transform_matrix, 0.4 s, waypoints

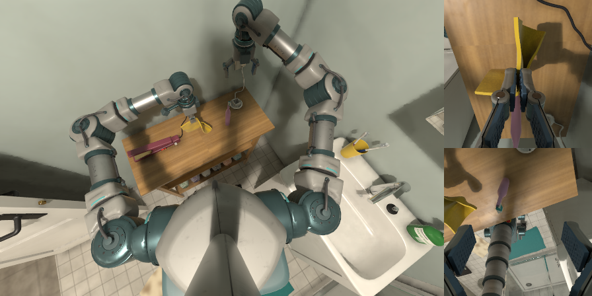R 553 -152 1155, 0 0 -100, 0 -100 0, 96. L 474 70 1000, 0 0 -100, 97 26 0, 3. Base. Head -8 69. Camera 59 -9 1666, 35 -5 -93, -14 -99 0
right matrix: 1.000 0.000 -0.004 0.553 0.000 -1.000 -0.002 -0.152 -0.004 0.002 -1.000 1.155; gripper: 0.096
left matrix: -0.260 0.966 -0.001 0.474 0.966 0.260 -0.002 0.070 -0.001 -0.002 -1.000 1.000; gripper: 0.003
base: 0.000 0.000 0.000
head: -0.144 1.200

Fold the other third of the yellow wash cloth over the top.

right matrix: 1.000 0.000 -0.001 0.553 0.000 -1.000 -0.001 -0.151 -0.001 0.001 -1.000 1.155
left matrix: -0.251 0.968 -0.005 0.474 0.968 0.251 -0.001 0.070 0.000 -0.005 -1.000 1.000; gripper: 0.005
